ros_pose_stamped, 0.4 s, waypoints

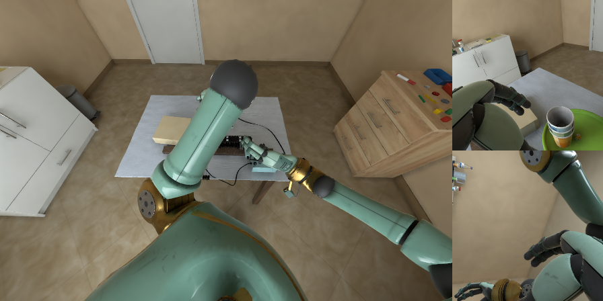R 330 176 1026, 25 93 -28, -68 37 63, 64, tips 12 1 105, 18 77 105, 3 78 106. L 405 451 968, 43 30 -85, 52 -85 -3, 68, tips 12 1 105, 18 -79 106, 4 -79 105. Camera 105 53 1381, 36 39 -85, 73 -69 0
right_pose: {position: {x: 0.3300, y: 0.1764, z: 1.0259}, orientation: {x: -0.232, y: 0.765, z: 0.510, w: 0.318}}
right_gripper: {position: 0.0638}
right_thumb: {thumb_x: 0.0123, thumb_y: 0.0010, thumb_z: 0.1049}
right_index: {index_x: 0.0177, index_y: 0.0770, index_z: 0.1053}
right_middle: {middle_x: 0.0029, middle_y: 0.0778, middle_z: 0.1056}
left_pose: {position: {x: 0.4047, y: 0.4508, z: 0.9683}, orientation: {x: -0.927, y: -0.257, z: -0.258, w: 0.088}}
left_gripper: {position: 0.0676}
left_thumb: {thumb_x: 0.0124, thumb_y: 0.0009, thumb_z: 0.1049}
left_index: {index_x: 0.0181, index_y: -0.0794, index_z: 0.1058}
left_middle: {middle_x: 0.0035, middle_y: -0.0792, middle_z: 0.1052}

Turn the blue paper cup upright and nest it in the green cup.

finished: true
